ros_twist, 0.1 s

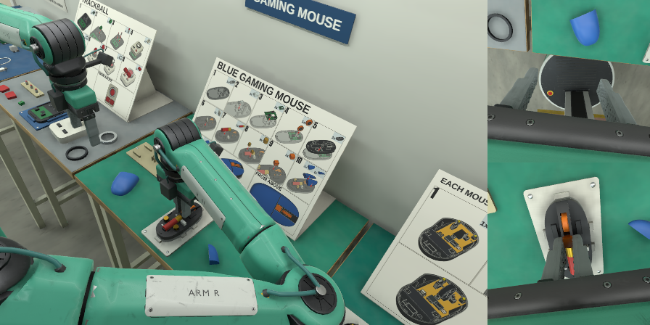R 458 -195 848, 0 0 -100, -13 -99 0, 11. L 421 53 982, 0 0 -100, -20 -98 0, 77. Camera 76 -563 1478, 65 37 -67, 55 -83 7

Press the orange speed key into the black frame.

right_twist: {linear: {x: 0.000, y: 0.001, z: 0.000}, angular: {x: 0.00, y: 0.00, z: 0.00}}
right_gripper: {position: 0.007}
left_twist: {linear: {x: 0.000, y: 0.001, z: 0.000}, angular: {x: 0.00, y: 0.00, z: 0.00}}
left_gripper: {position: 0.077}
